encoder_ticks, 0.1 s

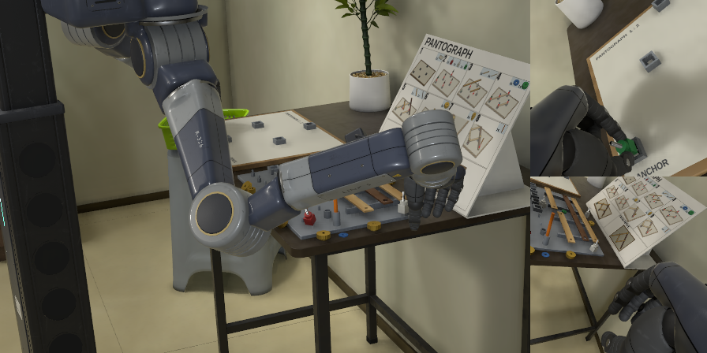R joints 90 51 -44 73 91 -109 -66, 354 -472 129, 6 30 -95, 70 66 26, 20, tips 15 30 124, 21 64 126, 4 64 125, -12 65 122, -28 67 109. L joints 28 55 59 67 -8 -96 -82, 441 571 47, -1 -1 -100, -99 11 0, 3, tips 15 -34 124, 16 -59 125, 7 -45 63, -10 -42 56, -22 -42 51. Torso joints 504. Base. Camera -366 -1489 629, 40 86 -33, 90 -44 -6
3069,2627,1550,2878,3087,811,1301,20,15,30,124,21,64,126,4,64,125,-12,65,122,-28,67,109,2367,2669,2721,2814,1956,952,1112,3,15,-34,124,16,-59,125,7,-45,63,-10,-42,56,-22,-42,51,504,0,0,2048

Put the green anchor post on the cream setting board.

3069,2627,1550,2878,3087,811,1302,20,15,29,124,21,64,125,4,65,125,-12,65,122,-28,67,109,2368,2666,2722,2810,1958,958,1110,0,16,-49,118,18,-43,119,7,-44,64,-11,-42,56,-21,-41,51,504,0,0,2048
